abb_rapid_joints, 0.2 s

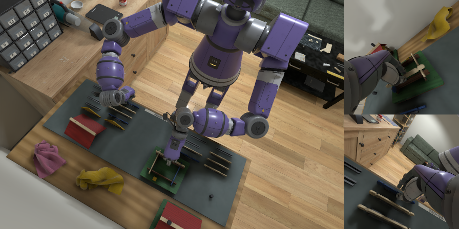R joints 60 55 -73 86 88 -106 -149, 303 -328 43, -7 0 -100, -100 0 7, 14, tips 15 32 124, 23 61 126, 7 61 125, -10 40 66. L joints 57 18 -71 98 6 -90 72, 485 18 86, 9 11 -99, -99 -10 -10, 0, tips 15 -39 124, 24 -52 125, 6 -54 125, -10 -43 56. Torso joints 522. Base. Camera 739 54 970, -46 -13 -88, -45 89 11
T_ROB_R: MoveAbsJ [59.9,54.6,-73.0,85.9,88.2,-106.1,-149.3], vmax, fine, tool0;
T_ROB_R: g_MoveTo 13.6;
T_ROB_R: Set_thumb [14.7,32.5,124.2];
T_ROB_R: Set_index [23.5,61.1,125.7];
T_ROB_R: Set_middle [6.6,61.0,125.0];
T_ROB_R: Set_ring [-10.0,40.2,65.9];
T_ROB_L: MoveAbsJ [57.1,18.4,-71.4,98.1,5.8,-89.6,71.7], vmax, fine, tool0;
T_ROB_L: g_MoveTo 0.0;
T_ROB_L: Set_thumb [15.1,-38.5,124.3];
T_ROB_L: Set_index [24.5,-51.5,125.3];
T_ROB_L: Set_middle [5.8,-54.0,125.1];
T_ROB_L: Set_ring [-9.8,-42.8,55.9];
Set_torso [521.5];
Set_base [0.0,0.0,0.0];

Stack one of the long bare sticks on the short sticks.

T_ROB_R: g_MoveTo 13.7;
T_ROB_R: Set_thumb [14.6,32.4,124.2];
T_ROB_R: Set_index [23.7,61.3,125.6];
T_ROB_R: Set_middle [6.1,60.7,124.9];
T_ROB_R: Set_ring [-10.0,40.1,65.5];
T_ROB_L: MoveAbsJ [57.2,17.4,-72.0,96.7,5.3,-90.6,71.3], vmax, fine, tool0;
T_ROB_L: g_MoveTo 0.1;
T_ROB_L: Set_thumb [17.0,-50.9,120.1];
T_ROB_L: Set_index [21.9,-43.2,121.8];
T_ROB_L: Set_middle [5.5,-48.2,122.3];
T_ROB_L: Set_ring [-9.8,-42.4,56.3];
